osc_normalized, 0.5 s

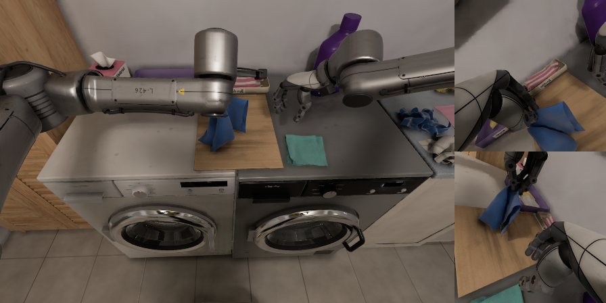R 640 -178 137, 1 1 -100, 73 68 2, 40, tips 14 23 134, 25 79 135, 7 79 135, -11 79 132. L 657 4 186, 19 0 -98, -98 0 -19, 0, tips 18 -47 132, 25 -61 135, 6 -58 134, -11 -54 131. Base. Head 0 49. Camera 135 0 548, 66 0 -76, 0 -100 0

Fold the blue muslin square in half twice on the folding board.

[0.000, -0.053, -0.054, 0.215, -0.204, 0.069, 0.18, -0.003, -0.006, 0.000, 0.000, 0.000, 0.000, 0.000, 0.006, 0.000, 0.000, 0.008, 0.000, 0.064, -0.010, 0.240, 0.003, 0.203, 0.000, 1.00, 0.000, 0.000, 0.000, 0.000, 0.000, 0.000, 0.000, 0.000, 0.000, 0.000, 0.000, 0.000, 0.000, 0.000, 0.000, 0.000, 0.000]
